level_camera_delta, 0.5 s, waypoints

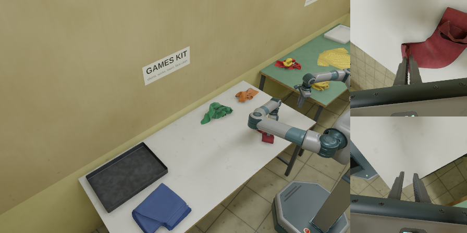R 932 1475 1595, -1 100 0, 4 0 100, 26. L 642 1563 1367, -13 91 -41, 27 42 86, 6. Base. Camera 1625, -4 70 72, 100 6 0

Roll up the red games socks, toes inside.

R503500501500500500500 L507530523485500505499 B500500500
